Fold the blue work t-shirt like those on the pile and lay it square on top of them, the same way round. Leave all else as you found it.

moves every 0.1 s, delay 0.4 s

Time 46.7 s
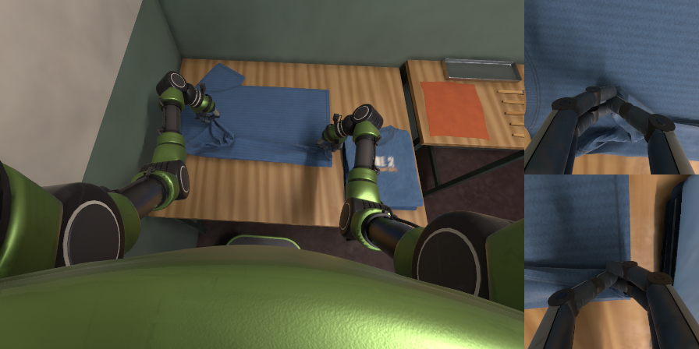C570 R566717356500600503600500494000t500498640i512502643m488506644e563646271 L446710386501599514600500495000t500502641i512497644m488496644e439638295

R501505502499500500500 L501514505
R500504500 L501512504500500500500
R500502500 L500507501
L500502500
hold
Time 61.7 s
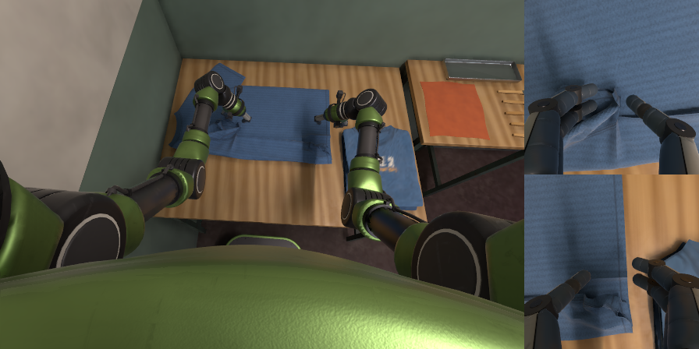C570 R567705378502595530600500494053t500464645i512534646m488534647e564644275 L474709387501597525591509461036t500527645i512474646m488474646e450639295

L466497484506519507500
L463498483506519507500
L462499483506519507500
L463500483506519507500
L466500485504519507500
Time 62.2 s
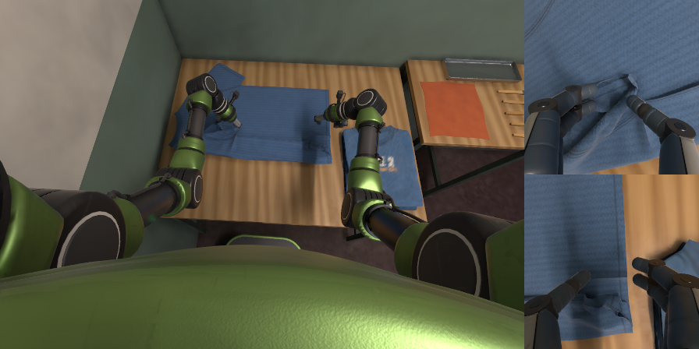C570 R567705378502595530600500494053t500464645i512534646m488534647e564644275 L464707382501594534575522438036t500527645i512474646m488474646e447643288

L468500486502519507500
L470500488500518507500
L471501488498517507500
L472502489497517507500
L471503489497517507500
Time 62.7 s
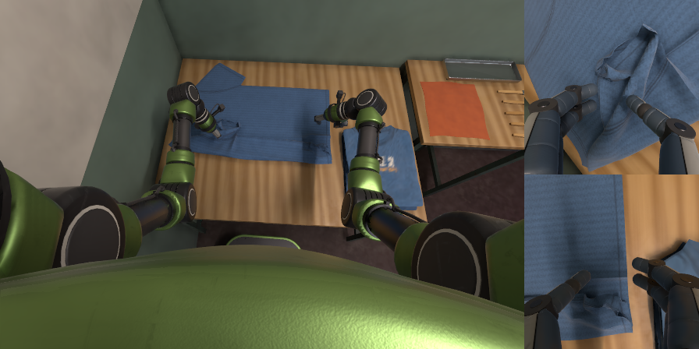C570 R567705378502595530600500494053t500464645i512534646m488534647e564644276 L447707376503591541550534421036t500527645i512474646m488474646e443646280

L472504490497516507500
L474504491497515507500
L476504492497514507500
L478505492498514507500
L479505493498513506500
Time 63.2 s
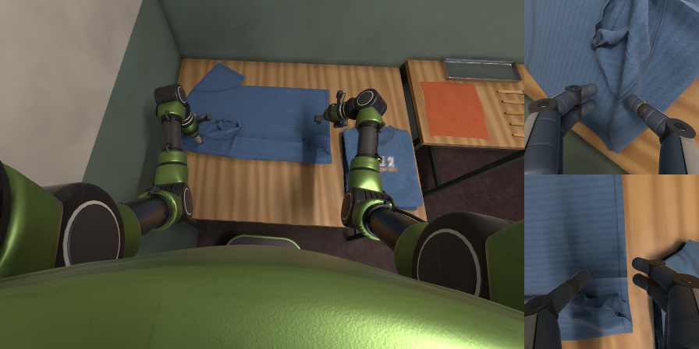C570 R567705378502595530600500494053t500464645i512534646m488534647e564644276 L434709371504593537523535409036t500527645i512474646m488474646e441646280

L480505493498512505500
L482504494498511505500
L483504494498509504500
L489502496499506503500
hold
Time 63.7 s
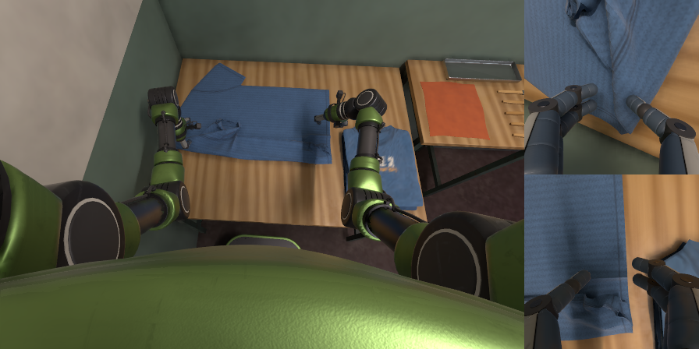C570 R567705378502595530600500494053t500464645i512534646m488534647e564644276 L424711368503594533499533406036t500527645i512474646m488474646e439645281

hold
L500499499
hold
hold
L500501499498500501500
